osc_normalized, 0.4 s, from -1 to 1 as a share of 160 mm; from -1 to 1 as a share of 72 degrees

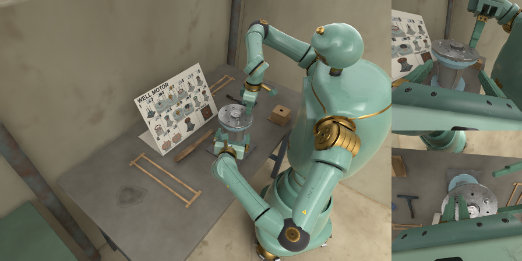R 361 9 240, 0 0 -100, 16 99 0, 9. L 407 119 199, -3 -99 -14, -100 3 0, 108. Base. Camera 374 871 952, 18 -69 -70, -97 -24 -1

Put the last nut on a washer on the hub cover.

[0.007, 0.009, -0.001, -0.001, -0.002, -0.543, 0.87, 0.000, 0.000, 0.000, 0.000, 0.000, 0.000, -0.97, 0.000, 0.000, 0.000]
